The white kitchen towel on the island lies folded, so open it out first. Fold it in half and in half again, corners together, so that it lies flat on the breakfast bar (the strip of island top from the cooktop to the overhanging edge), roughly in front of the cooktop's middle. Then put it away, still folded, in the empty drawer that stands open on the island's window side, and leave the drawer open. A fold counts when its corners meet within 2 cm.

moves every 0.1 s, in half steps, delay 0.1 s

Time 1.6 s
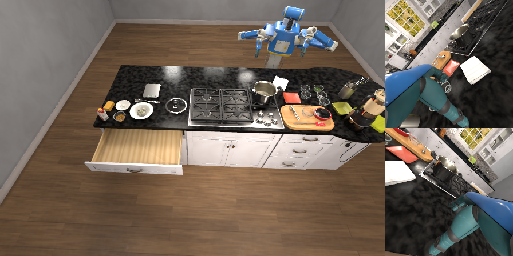C552 R674804747500600500469500405096t515488623i521606624m504606625e640794832 L786788729500600500530500595096t515512623i521394624m504394625e868778749

B506426537
R502496502 B507426537
B507428536
B506431534
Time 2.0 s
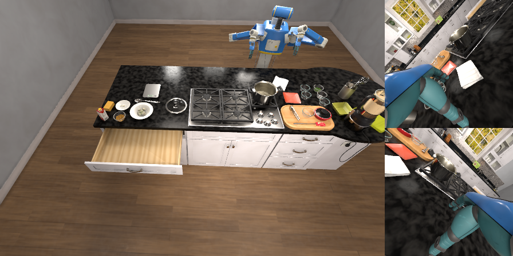C552 R655803743500600500480500402096t515488623i521606624m504606625e613794824 L769788737500600500520500598096t515512623i521394624m504394625e849778765

B505434532
B505439529
B505444527
B504450525
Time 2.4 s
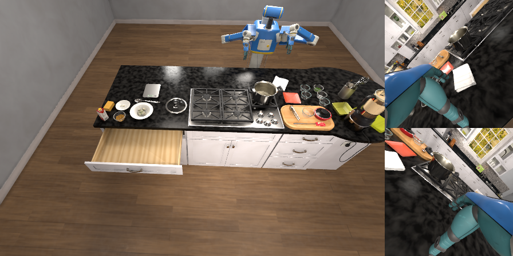C552 R639804739500600500488500401096t515488623i521606624m504606625e591794815 L753788742500600500512500599096t515512623i521394624m504394625e831778777

B503457522
B503464518
B502470515
B501478511
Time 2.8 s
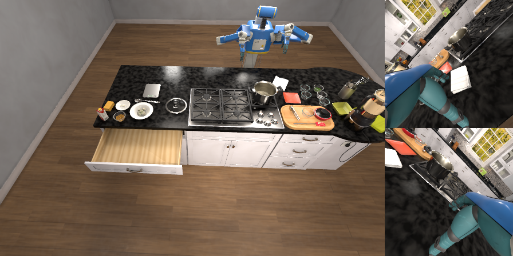C552 R630804735500600500494500400096t515488623i521606624m504606625e578794808 L744788744500600500506500600096t515512623i521394624m504394625e820778784

B501485507
hold
hold
hold
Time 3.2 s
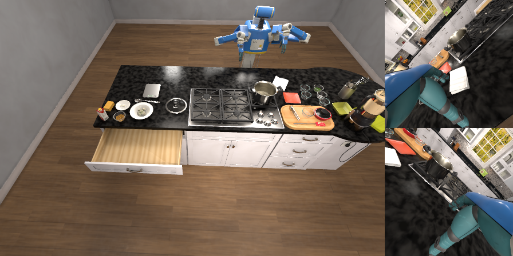C552 R628804734500600500495500400096t515488623i521606624m504606625e575794806 L741788745500600500505500600096t515512623i521394624m504394625e817778785

hold
hold
hold
R490504504t500503501i500497501m500497500 L509522470e514498518
